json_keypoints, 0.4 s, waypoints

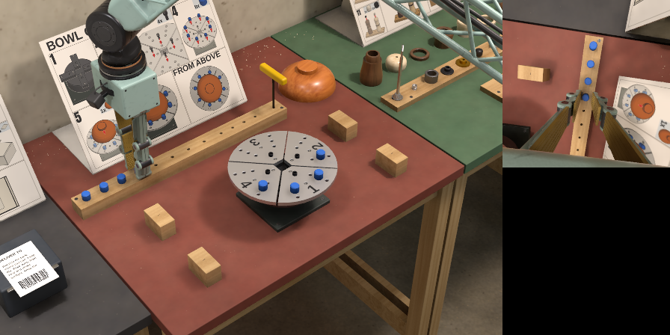R 771 585 58, 0 0 -100, 99 17 0, 29. Camera -531 977 1192, 67 -34 -65, -47 -88 -3
{"arm": {"points": [771.0, 584.7, 178.4, 747.0, 580.7, 58.4, 795.1, 588.8, 58.4]}}

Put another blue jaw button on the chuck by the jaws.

{"arm": {"points": [770.7, 584.6, 179.1, 755.8, 582.3, 59.1, 785.5, 587.3, 59.1]}}
